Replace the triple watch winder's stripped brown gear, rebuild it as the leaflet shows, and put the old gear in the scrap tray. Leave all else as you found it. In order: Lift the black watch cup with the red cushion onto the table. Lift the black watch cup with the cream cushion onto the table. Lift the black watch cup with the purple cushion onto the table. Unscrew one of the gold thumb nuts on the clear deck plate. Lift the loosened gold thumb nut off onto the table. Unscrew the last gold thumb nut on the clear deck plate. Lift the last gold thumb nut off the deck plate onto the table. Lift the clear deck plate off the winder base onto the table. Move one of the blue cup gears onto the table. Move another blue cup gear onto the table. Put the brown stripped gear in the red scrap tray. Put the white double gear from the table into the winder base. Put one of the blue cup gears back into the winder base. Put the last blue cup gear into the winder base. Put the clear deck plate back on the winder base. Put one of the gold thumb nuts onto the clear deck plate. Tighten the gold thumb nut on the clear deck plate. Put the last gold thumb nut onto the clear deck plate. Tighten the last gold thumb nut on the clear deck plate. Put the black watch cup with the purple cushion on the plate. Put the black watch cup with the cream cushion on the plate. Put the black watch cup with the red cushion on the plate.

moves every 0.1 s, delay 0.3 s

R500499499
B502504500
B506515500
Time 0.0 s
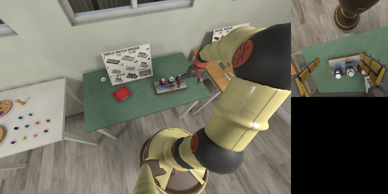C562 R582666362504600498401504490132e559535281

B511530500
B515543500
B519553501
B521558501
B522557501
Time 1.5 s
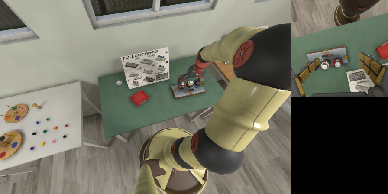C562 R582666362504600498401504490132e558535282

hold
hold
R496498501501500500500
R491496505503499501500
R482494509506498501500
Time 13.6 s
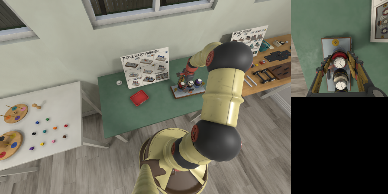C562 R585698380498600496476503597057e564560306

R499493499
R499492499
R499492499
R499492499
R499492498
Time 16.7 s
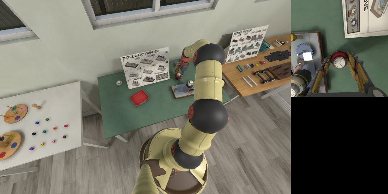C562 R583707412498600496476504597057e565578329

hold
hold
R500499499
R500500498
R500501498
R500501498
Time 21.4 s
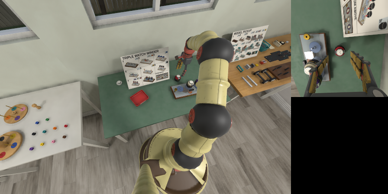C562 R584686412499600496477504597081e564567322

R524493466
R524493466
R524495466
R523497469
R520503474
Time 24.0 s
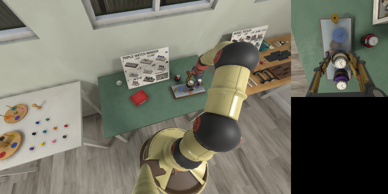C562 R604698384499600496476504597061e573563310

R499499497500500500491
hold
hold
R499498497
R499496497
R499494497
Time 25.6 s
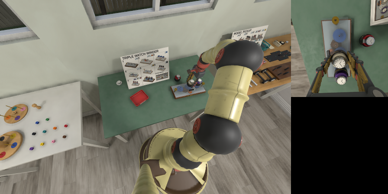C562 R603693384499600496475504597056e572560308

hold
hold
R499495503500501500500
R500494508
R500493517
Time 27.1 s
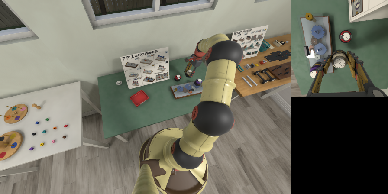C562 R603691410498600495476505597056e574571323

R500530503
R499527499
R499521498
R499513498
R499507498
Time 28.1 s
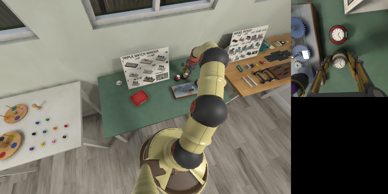C563 R603710416498600496476504597056e575585333

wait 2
R499499499
R499499498
R499500498
R499499498
R499500498
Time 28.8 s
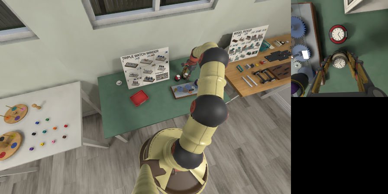C562 R603711417498600496476504597056e575585333

hold
R500499498
R500499498
hold
R499499498
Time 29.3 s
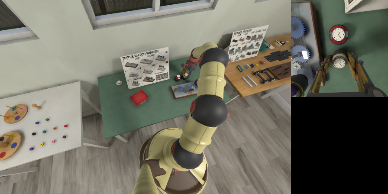C562 R603712416498600496476504597056e575586333

R499500498
hold
R499498499
hold
hold
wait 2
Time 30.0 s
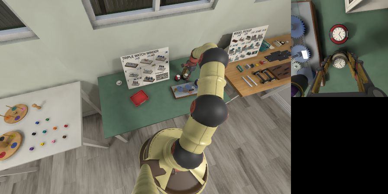C562 R603712416499600496476504597056e576586333

hold
R499498499500500500523
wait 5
R499498498
hold
hold
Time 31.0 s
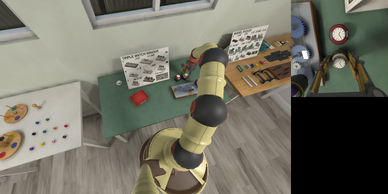C562 R603712416498600496476504597064e576586333

R499498499
hold
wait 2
R499494499
R499489499
R499481499
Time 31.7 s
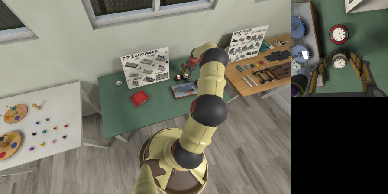C562 R603712416498600495476504597080e576586333

R499475499
R499465500
R499458499
R499454499
R500455498
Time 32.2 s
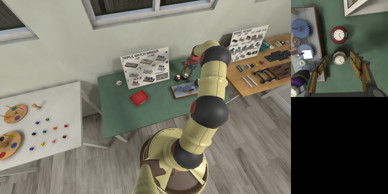C562 R603705416499600496476504597080e575582332

R504459496
R508466490
R516476479
R523486468
R526493462
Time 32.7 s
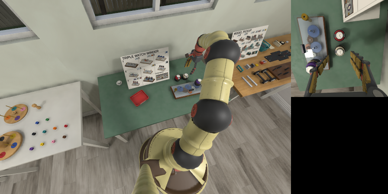C562 R604684415499600496476504597080e574572326

R526495463
R525493465
R525494466
R521501471
R516511477
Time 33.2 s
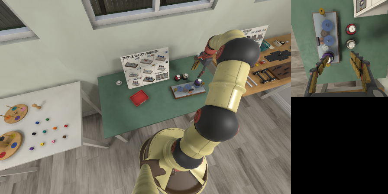C562 R615679400498600496476503597080e577564316

R507522487
R500530495
R497531499
R498525500
R499519498
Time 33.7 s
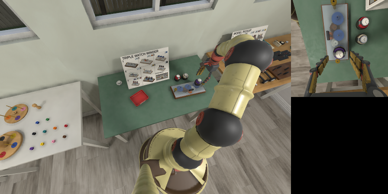C562 R624684390498600496476504597080e581561311

R498515497
R498510498
R498507499
hold
hold
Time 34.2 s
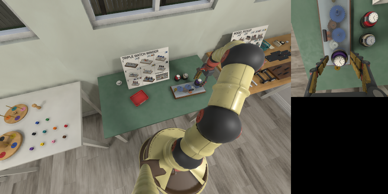C562 R623696389498600495476504597080e583567314

hold
hold
hold
R500499499500499500471
hold
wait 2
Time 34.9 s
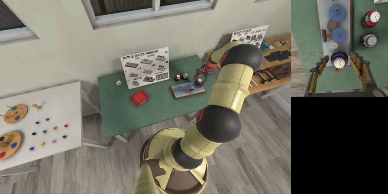C562 R623698389498600496476504597080e583568315

hold
hold
hold
R499498499
R499498499500500500492
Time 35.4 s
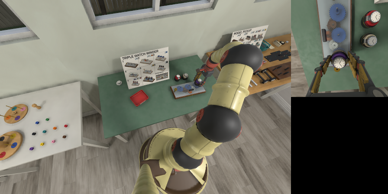C562 R623698389498600495475504597058e583568315

hold
hold
R499497499
R499494499
R500492499
R500489499
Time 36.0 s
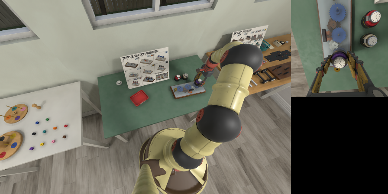C562 R623698389498600495476504597056e583568315

R500490498
R499491498
R499491499
R498491499
R498492499
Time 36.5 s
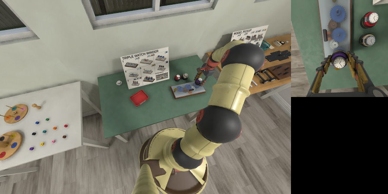C562 R623695389498600495476504597056e583567314

R499491499
R499492499
R499494499
hold
hold
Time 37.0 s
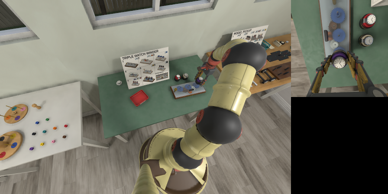C562 R623692389498600495476504597056e582566313

R499497502
R498495506
R498493515
R499493524
R499496533
R498500537501500500500
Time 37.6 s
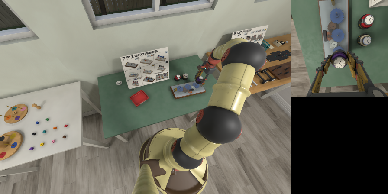C562 R623691391498600495475505597056e582566314

R497501539
R496501539
R497501537
R498503533
R499513523
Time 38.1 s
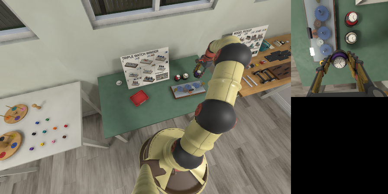C562 R622691409498600495476505597056e583574323

R499523513
R499530504
R500529500
R500524498
R500519498
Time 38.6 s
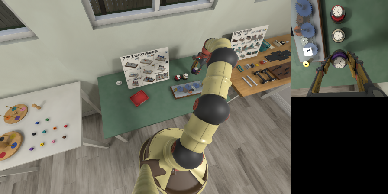C563 R622698421498600495476504597056e584586333

R499513498
R498508498
R498502498
hold
R499498498
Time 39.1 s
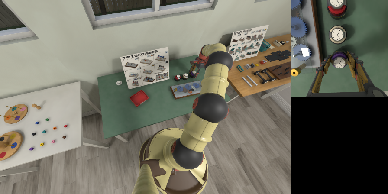C563 R622710421498600496476504597056e585592336

hold
hold
R500498499
hold
R500499498
R499500498
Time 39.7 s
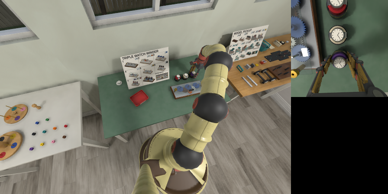C563 R622711421498600496476504597056e585593336

R499500498
R499500498
hold
R499500498
hold
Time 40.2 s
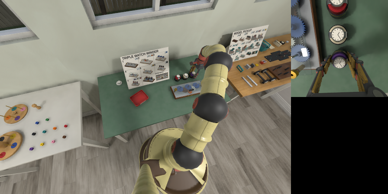C563 R622712421498600496476504597056e585593336

R499500499
R499499499
R499500498
hold
R499498499
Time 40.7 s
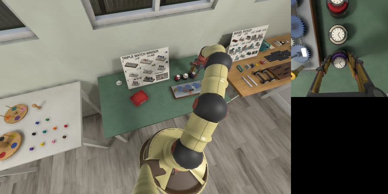C563 R622713421498600496476504597056e585594336

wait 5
R499498498500500500522
hold
hold
hold
hold
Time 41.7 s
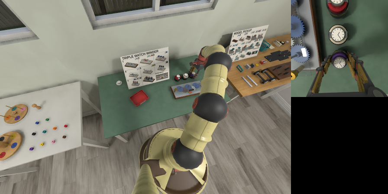C562 R622713421498600495476504597056e586594337

hold
R499498499
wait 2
R499494498
R499490498
R500482498
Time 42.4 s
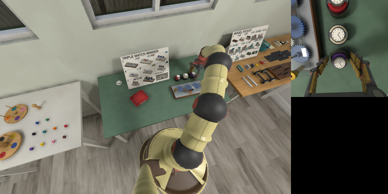C562 R622713421498600495476504597079e586594336

R499475498
R500466499
R500461498
R502461495
R504465489
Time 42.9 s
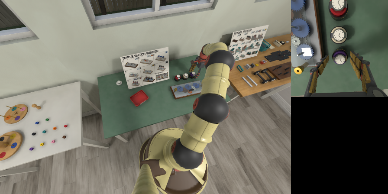C563 R622705420498600496475504597079e585590335

R510476478500500500500
R516486468
R519494462
R518496461
R516498463
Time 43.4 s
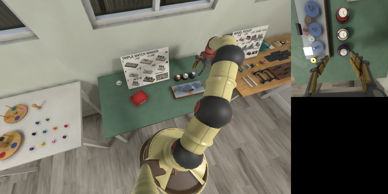C563 R625690415499600496476504597079e585579329

R515498466
R512500471
R509501476
R505502480
R504502484
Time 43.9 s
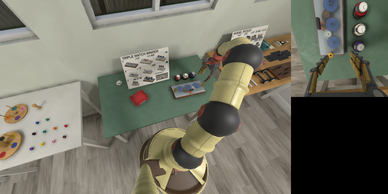C562 R634690397498600496475503597079e588571319

R502501488
R501500492
R500499496
hold
hold
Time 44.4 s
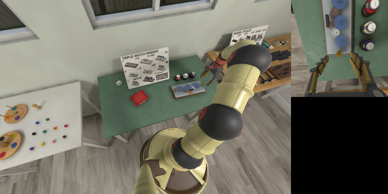C562 R636691390498600496475503597079e589568314

R499501499500500500464
R499505498
R499508498
R499509498
R499510498
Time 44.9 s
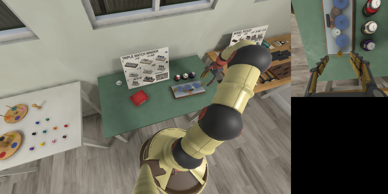C562 R637692389498600496475504597078e589568314

R499510498
R499507499
R499504500
hold
R499500499
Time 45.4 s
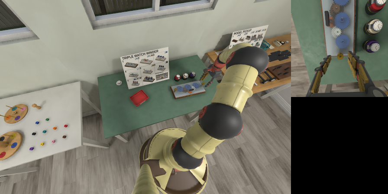C562 R637698389498600495475504597057e590571316

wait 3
R499499499
hold
R499500499
R499500499
hold
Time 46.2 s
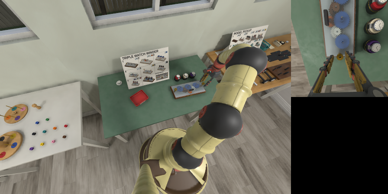C562 R637699389498600496475504597043e590572316

R499500499
hold
hold
R499499499
hold
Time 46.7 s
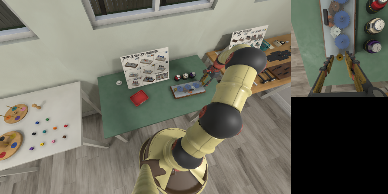C562 R637700389498600496475504597043e591572316

R500500499
hold
hold
R499499499
hold
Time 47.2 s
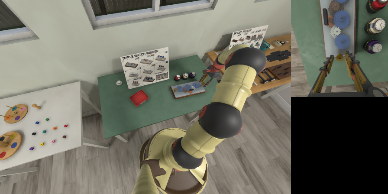C562 R637701389498600496475504597043e591573317

hold
R499498499
hold
hold
hold
hold
hold
R499498498500500500476
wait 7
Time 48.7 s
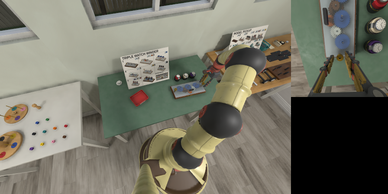C562 R637701389498600496475504597039e591573317

hold
R499497498500500499494
R499496498
R499494499
R499492499500500500500
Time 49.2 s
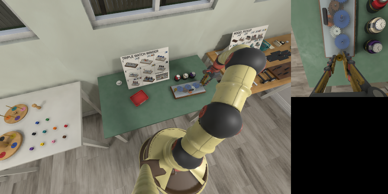C562 R637701389498600496476504597023e591573317

R499490499
R499489499
R499488499
R500489499
R500489500
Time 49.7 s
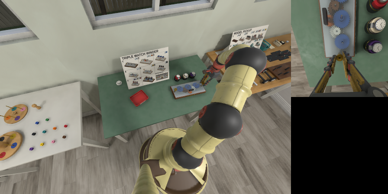C563 R636701389499600496476504597023e590572316

R501486500
R501485500
hold
R501491500
hold
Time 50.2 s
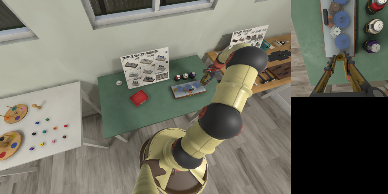C562 R636698388499600496476504597023e590571315

hold
hold
R501494500
R501495500
R501496500
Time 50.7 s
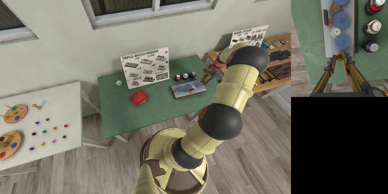C562 R636697388499600496476504597023e589570314

R501497499
R500497499
R500497499
R499497500
R499498500
R499499500
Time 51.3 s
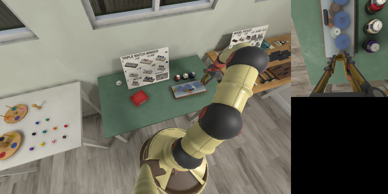C562 R636698388498600496476504597023e590571315

R499499500
R498499499
R498498499
R498498498
R499498498
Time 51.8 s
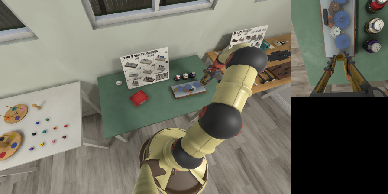C562 R636699389499600496475504597023e590572316

R499498498
hold
hold
hold
hold
